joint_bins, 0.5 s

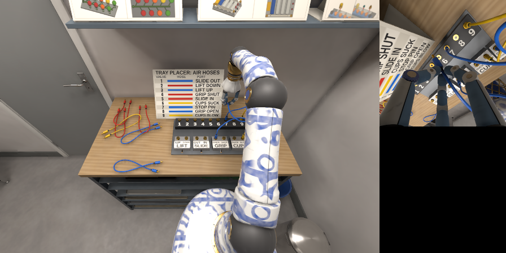R joints 9 45 8 61 -5 74 168, 648 -49 188, 3 1 -100, -99 -17 -3, 7, tips 0 -13 146, 10 6 148, -10 4 148. Torso joints 594. Base. Head 0 50. Camera 17 151 734, 64 0 -77, 0 -100 0

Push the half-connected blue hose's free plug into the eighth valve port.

121 114 133 152 128 116 117 0 128 133 128 128 128 128 128 128 128 128 128 128 128 128 128
